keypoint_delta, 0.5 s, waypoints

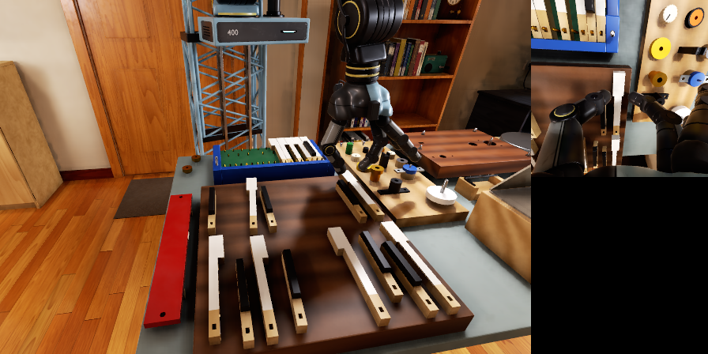R 194 284 545, 8 100 2, 98 -8 17, 29, tips 0 -27 176, 30 124 157, 0 25 178, -30 125 157. Camera 337, 1 51 86, 100 -1 0

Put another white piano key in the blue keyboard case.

R501530499t500500500i500500501m500500500r500500500
